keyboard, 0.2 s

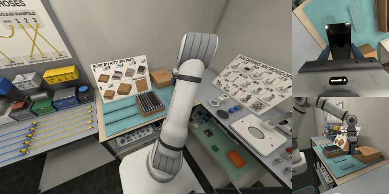R 257 494 629, 0 100 0, -100 0 -4, 67. Base. Head -23 46. Camera 612, 0 72 69, 100 0 0

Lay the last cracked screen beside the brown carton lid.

> a9 w7 e7 x8
